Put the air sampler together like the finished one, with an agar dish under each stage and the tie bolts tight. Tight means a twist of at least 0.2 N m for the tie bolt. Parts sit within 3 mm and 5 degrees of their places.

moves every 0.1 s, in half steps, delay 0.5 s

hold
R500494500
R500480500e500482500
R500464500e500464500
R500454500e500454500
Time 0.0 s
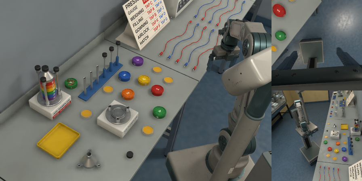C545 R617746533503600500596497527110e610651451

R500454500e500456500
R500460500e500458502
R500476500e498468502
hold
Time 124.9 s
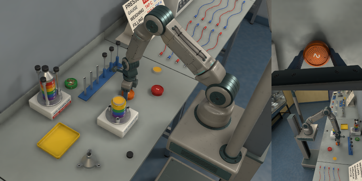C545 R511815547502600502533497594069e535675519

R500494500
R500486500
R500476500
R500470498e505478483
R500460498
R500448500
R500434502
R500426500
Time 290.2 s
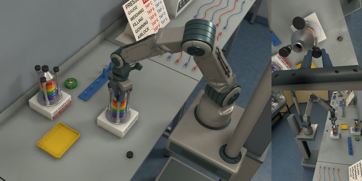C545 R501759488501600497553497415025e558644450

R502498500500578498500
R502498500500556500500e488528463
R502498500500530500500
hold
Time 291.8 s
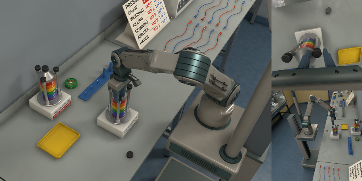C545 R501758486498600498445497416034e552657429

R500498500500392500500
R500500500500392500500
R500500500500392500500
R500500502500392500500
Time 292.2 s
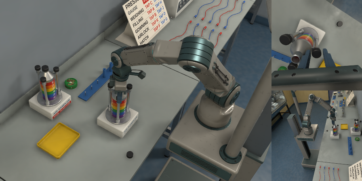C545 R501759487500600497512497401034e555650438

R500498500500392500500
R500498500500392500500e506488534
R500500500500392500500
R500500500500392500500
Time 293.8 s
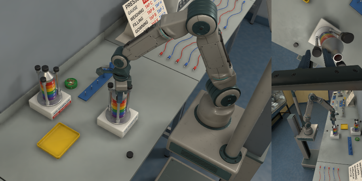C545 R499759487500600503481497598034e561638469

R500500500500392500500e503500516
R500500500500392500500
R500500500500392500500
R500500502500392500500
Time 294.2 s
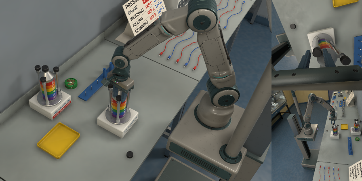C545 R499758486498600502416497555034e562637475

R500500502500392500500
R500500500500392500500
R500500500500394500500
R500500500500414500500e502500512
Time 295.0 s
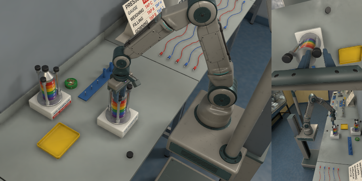C545 R501758487498600499447498415034e563637484

R500500502500500500495e500502510
R500502502
R500504502
Re498502512
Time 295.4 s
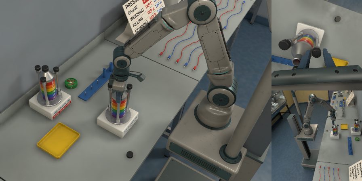C545 R501758487499600498484498401034e564638486

hold
hold
hold
R500500500500500500492
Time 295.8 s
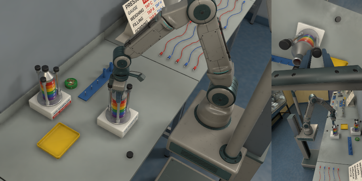C545 R501759487499600498484498401029e564638487

hold
hold
hold
hold
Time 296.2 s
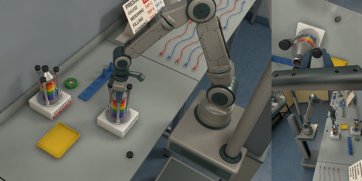C545 R501759487499600498484498401029e563638489

hold
R500500502500510500500
R500500502500528500500
R500500502500552500500
R500500502500572500500
R502500502500584500500
R500500502500590500500
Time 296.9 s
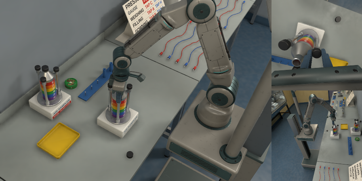C545 R501759487499600498484498401025e563638489

R503500504500590500500
R503500504500590500500
R503500504500590500500
R503500504500590500500
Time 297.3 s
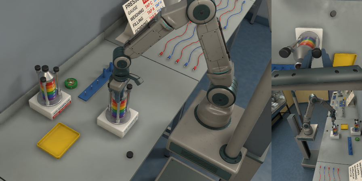C545 R501759487498600498452498412025e563638487

R503500504500590500500e496500476
R503500504500590500500
R503500504502590498500
R503500504500590498500
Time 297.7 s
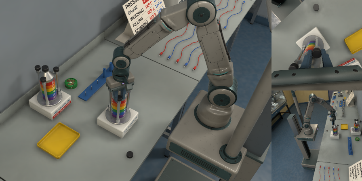C545 R500759486497600500408497460025e563637483

R503500504500590500500
R502500502500590500500
R502500502502590498500
R502500502500590498500
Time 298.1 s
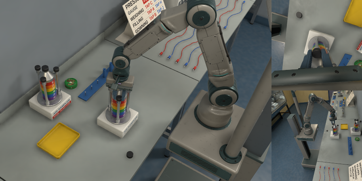C545 R499759486497600501403497525025e562637479

R502500502500580500500
R502500502500562500500
R502500502500538498500
R502500502500518498500
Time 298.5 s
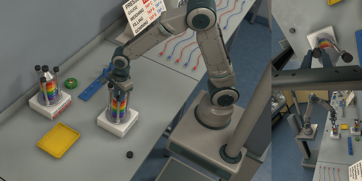C545 R498759486498600502439497579025e562637476

hold
hold
R502500502500518500500
R502500502500540500500e499502484
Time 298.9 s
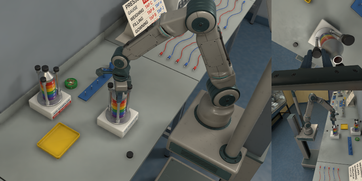C545 R498759487500600503491497600025e561638473

R502500502500564500500
R502500502500584500500
R502500502500592500500
R502500502500594500500
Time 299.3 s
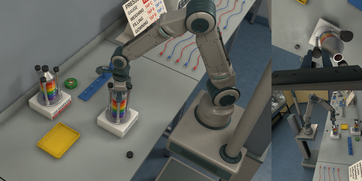C545 R498759487501600502500498600025e561638472

R502500500500594500500
R502500500500594500500
R502500500500594500500
R502500500500594500500e494508466
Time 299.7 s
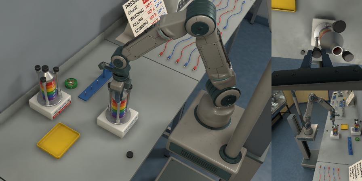C545 R498759488502600502543498590025e561638468

R502500500500596500500
R502500500500592500500
R502500500500574500500
R502500500500554500500
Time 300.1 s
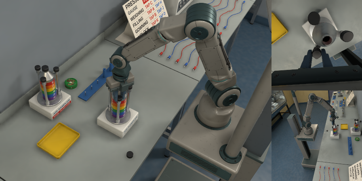C545 R499759489502600500591498542025e560639464

R502500500500530500500
hold
hold
R502500500500514500500
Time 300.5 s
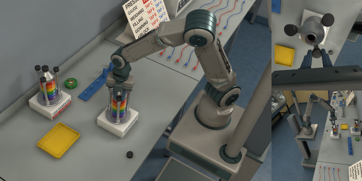C545 R500759489502600499597498474025e559641457

R502500502500530500500
R502500500500548500500
R502500500500560498500
R502500500500556498500
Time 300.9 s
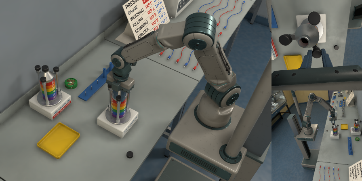C545 R500759489501600498587498451025e558642455

R500500502500540500500
R500500502500522500500
hold
hold
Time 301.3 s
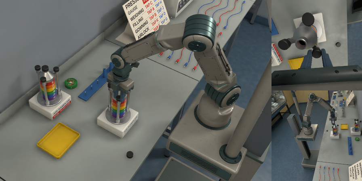C545 R501759488501600498575498434025e558642453

R500500502500514500500
R500500502500532500500
R500500502500550500500e496512474
R500500502500562500500
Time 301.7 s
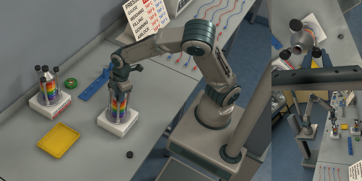C545 R501759488501600497551497414025e557644450

R502500502500570500500
R502500502500572500500
R502500502500570500500
R502500502502568500500
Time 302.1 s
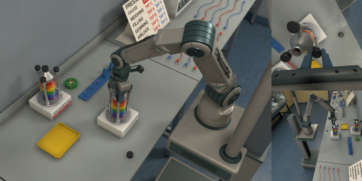C545 R501759488500600497541497409025e557644449

R502500502502556500500
R502500502500540500500
R502500502500522498500
hold
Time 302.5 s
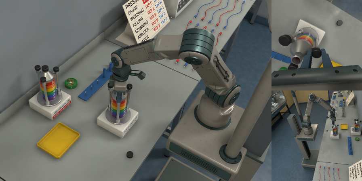C545 R501759487499600497493497400025e556648442

hold
R500500502500480500500
R500500502500458500500
R500500502500434500500
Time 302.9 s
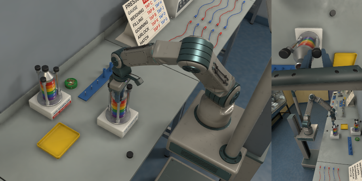C545 R501759487497600498454497411025e554651437

R500500502500416500500
R500500502500406500500e512478535
R502498502500404500500
R502500502500406500500
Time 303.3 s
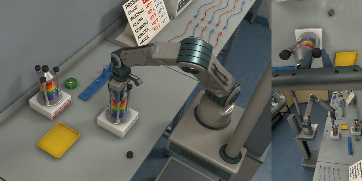C545 R501759487498600498455497411025e554651438

R502500502500406500500
R502500500500406500500
R502500500500406500500
R502500500500406500500
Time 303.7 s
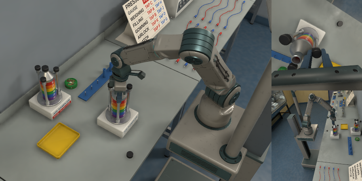C545 R501759487500600497511497401025e556647444

R502500500500404500500
R502500500500404498500
R502500500500406498500e502492524
R502500500498406498500
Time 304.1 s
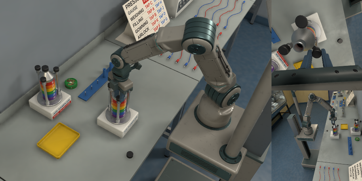C545 R501759488501600498572498431025e558643452

R502500500500408498500
R502500500500426500500
R502500500500446500500
R502500500500470500500
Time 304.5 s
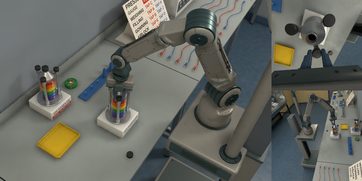C545 R500759489502600500600498494025e559640460

hold
hold
R502500500500502498515
R502500500500502498510
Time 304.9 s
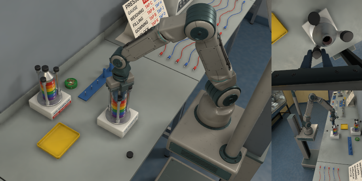C545 R499759489502600501584497555025e560639465

hold
hold
R500500500500500500500
R500496500500494500500
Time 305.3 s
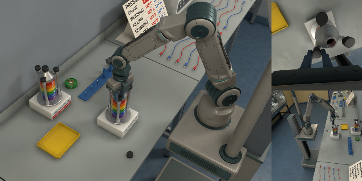C545 R499759488502600501576498566025e560639466

R500494500500488500500
R500492500500482500500
R500490500500474500500
R500486500500468500500
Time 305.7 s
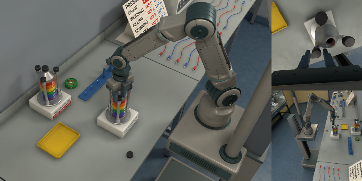C545 R499759488503600501576497565035e560639466

R500484500498466500500
R500484500498464500500
R502486502500462500500
R502486500500462500500
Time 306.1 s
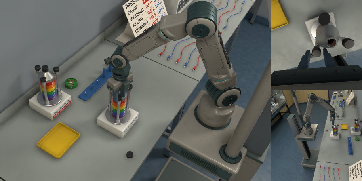C545 R499758488503600502569497573035e561638466

R500484500500464500500
R500484502500464500500
R500484500500462500500
R500484500500462500500
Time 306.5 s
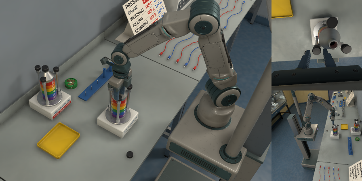C545 R498755488502600502547498588035e563637469

R500484500500464500500
R498486502500464500500
R499490504500462500500
R495494509500462500500
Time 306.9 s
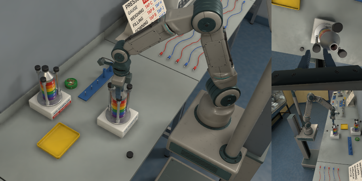C545 R499752488502600502522498598035e566636470

R494496513500464500500e496502501
R492498513500464500500
R492500513500464500500
R490500516500464500500
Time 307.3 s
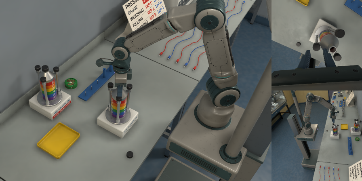C545 R498748487501600503494498600035e568635472

R490500516500464500500
R492500515500464500500
R492500515500464500500
R492498515500462500500
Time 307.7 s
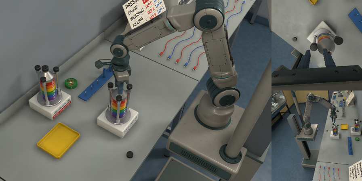C545 R497748490500600503467498594035e567635473

R492500515500462500500
R492500515500464500500
R492500515500464500500
R490500516500464502500
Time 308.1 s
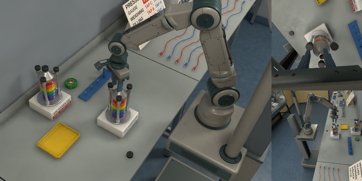C545 R495748493499600502443498582035e565636475

R490500516500464502500
R492500515500464500500
R492500515500464500500
R490500514500464500500
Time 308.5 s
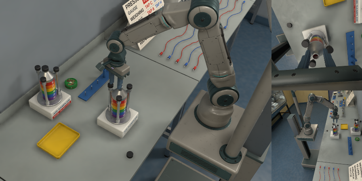C545 R494748496499600502423498563035e564637478

R490500514500464500500
R492500515500462500500
R492500515500462500500
R492500515500464500500
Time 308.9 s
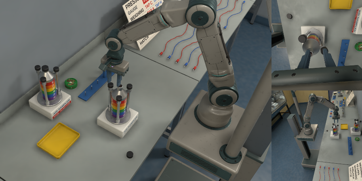C545 R492748499498600502409498540035e563637480

R492500513500464500500
R494502513500464500500
R495504509500462500500
R497508507500462500500
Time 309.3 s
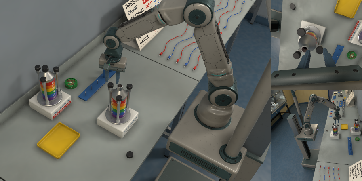C545 R491748502498600501401498514035e561638483

R498512502500462500500e494504503
R500514502500464500500
R500512500500464502500
R500512500500464502500
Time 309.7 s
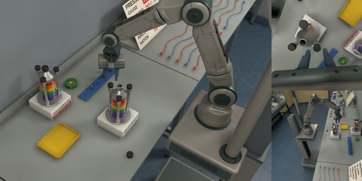C545 R490748504498600500401498486035e560639486

R500512500500462500500
R500514500500462500500
R500514500500462500500
R502514500500464500500
